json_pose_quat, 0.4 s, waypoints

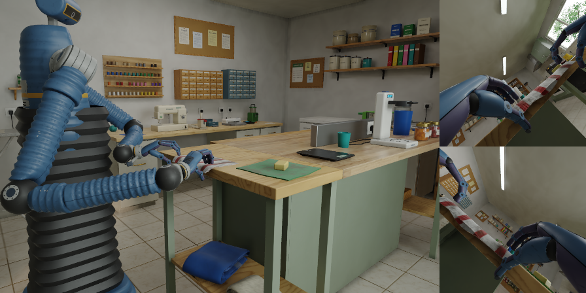R 371 -601 906, 80 29 -52, 49 18 85, 53, tips 15 7 144, 23 75 143, 6 76 142, -10 76 138. L 375 -359 905, 71 -47 -53, -44 29 -85, 53, tips 15 -7 144, 22 -76 143, 6 -75 142, -11 -76 138. Camera -319 -1562 1210, 62 77 -17, 78 -62 0
{"right": {"position": [0.371, -0.601, 0.906], "rotation": [0.280, 0.501, 0.713, 0.402], "gripper": 0.053, "thumb": [0.015, 0.007, 0.144], "index": [0.023, 0.075, 0.143], "middle": [0.006, 0.076, 0.142], "ring": [-0.010, 0.076, 0.138]}, "left": {"position": [0.375, -0.359, 0.905], "rotation": [0.229, -0.411, 0.771, -0.428], "gripper": 0.053, "thumb": [0.015, -0.007, 0.144], "index": [0.022, -0.076, 0.143], "middle": [0.006, -0.075, 0.142], "ring": [-0.011, -0.076, 0.138]}}

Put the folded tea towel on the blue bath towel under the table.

{"right": {"position": [0.378, -0.598, 0.899], "rotation": [0.358, 0.478, 0.643, 0.479], "gripper": 0.048, "thumb": [0.015, 0.010, 0.144], "index": [0.023, 0.073, 0.142], "middle": [0.006, 0.074, 0.142], "ring": [-0.011, 0.074, 0.138]}, "left": {"position": [0.381, -0.364, 0.898], "rotation": [0.313, -0.416, 0.687, -0.507], "gripper": 0.046, "thumb": [0.015, -0.014, 0.145], "index": [0.022, -0.072, 0.142], "middle": [0.006, -0.073, 0.142], "ring": [-0.011, -0.074, 0.138]}}
